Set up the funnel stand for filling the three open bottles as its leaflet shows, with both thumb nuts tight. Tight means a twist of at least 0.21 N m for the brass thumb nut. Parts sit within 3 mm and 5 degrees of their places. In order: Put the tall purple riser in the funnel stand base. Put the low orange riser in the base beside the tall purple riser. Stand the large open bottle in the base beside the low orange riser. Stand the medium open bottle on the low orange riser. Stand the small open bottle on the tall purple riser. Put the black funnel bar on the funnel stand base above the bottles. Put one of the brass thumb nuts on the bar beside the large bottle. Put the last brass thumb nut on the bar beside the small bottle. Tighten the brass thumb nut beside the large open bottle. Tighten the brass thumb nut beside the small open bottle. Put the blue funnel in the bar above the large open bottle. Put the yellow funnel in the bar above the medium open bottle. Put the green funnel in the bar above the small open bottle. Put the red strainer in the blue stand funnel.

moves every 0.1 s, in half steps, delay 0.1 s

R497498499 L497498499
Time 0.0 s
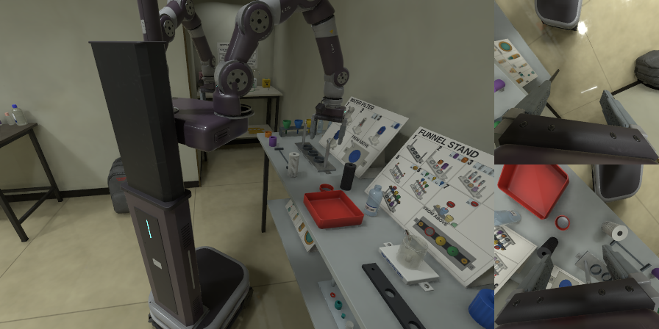C527 R579584464500600500415500552094e542468454 L453581578500600500415500552094e435469539

R492500514500502500500 L482504501
R483502535500506500500 L459514505
R473508559500512500500 L434524510
R466512579500516500500 L410528512
R460514592502518499500 L397532512
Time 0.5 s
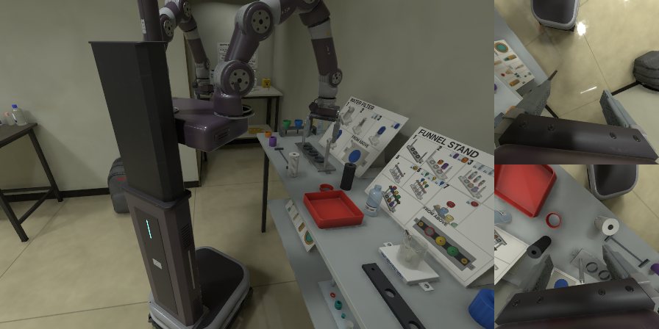C527 R575585474500600499418500558094e541469459 L443584580500600500415500552094e431470541

R458516597502520499494 L394532512500500500494
R461520598502520499500 L395532509
R465522596503518501494 L398534507501500502495
R463520597503518501500 L401532508
R460518601503520501495 L399530509501500502495
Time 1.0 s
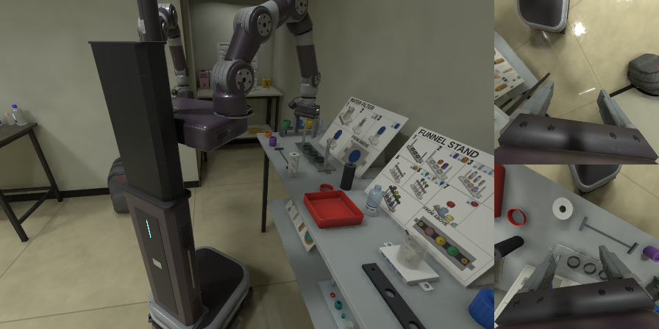C527 R565591500500600499430501572082e537473475 L415594583501600499415501552083e415475548

R459518599503520501500 L396530511
R457520595503518501495 L392532513501500502494
R456522594503518501500 L391534514
R460522596503520501494 L391534514502500503495
R461522598503520501500 L391534511
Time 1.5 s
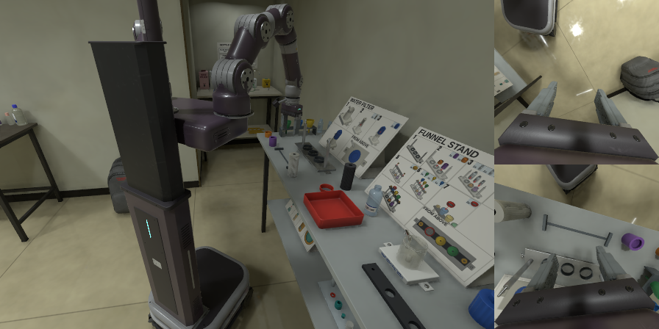C527 R555596525500600499443501582072e530482492 L389602586501600499415501552072e397484553

R460524596503518501500 L392532508
R463528597503518501500 L392530508
R465530596503518501500 L393528510
R468532589502518499500 L399526509
R470534581502516499500 L408522508501500502503
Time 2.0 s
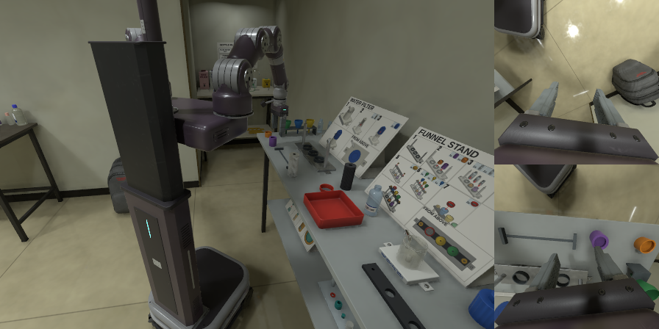C527 R543604554500600499460501592066e523497507 L357613589501600499415501553067e378497554

R478532558503512501500 L431518507
R488526532 L454514503501500502496
R498516513503504501500 L475506500
hold
hold
